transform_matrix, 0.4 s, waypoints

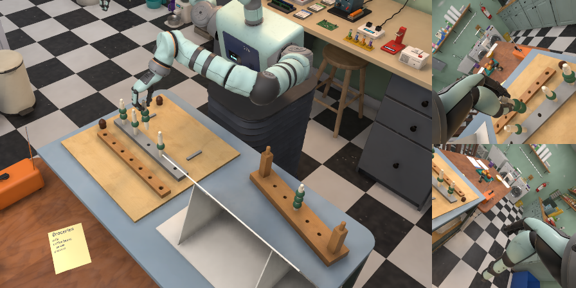R 411 -376 292, 0 0 -100, 100 0 0, 81, tips 13 -10 103, 18 89 104, 3 90 105. L 602 59 192, 0 0 -100, -100 4 0, 9, tips 13 -29 104, 18 -51 105, 3 -51 105. Base. Camera 1132 942 993, -50 -53 -69, -75 66 4
right matrix: 0.001 1.000 -0.002 0.411 1.000 -0.001 0.002 -0.376 0.002 -0.002 -1.000 0.292; gripper: 0.081; thumb: 0.013 -0.010 0.103; index: 0.018 0.089 0.104; middle: 0.003 0.090 0.105
left matrix: -0.040 -0.999 0.002 0.602 -0.999 0.040 0.002 0.059 -0.002 -0.002 -1.000 0.192; gripper: 0.009; thumb: 0.013 -0.029 0.104; index: 0.018 -0.051 0.105; middle: 0.003 -0.051 0.105
base: 0.000 0.000 0.000

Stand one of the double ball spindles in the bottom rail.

right matrix: 0.000 1.000 -0.002 0.411 1.000 0.000 0.001 -0.376 0.001 -0.002 -1.000 0.292
left matrix: -0.049 -0.999 0.010 0.598 -0.999 0.049 0.001 0.069 -0.001 -0.010 -1.000 0.245; gripper: 0.000; thumb: 0.013 -0.033 0.103; index: 0.017 -0.048 0.104; middle: 0.003 -0.051 0.104
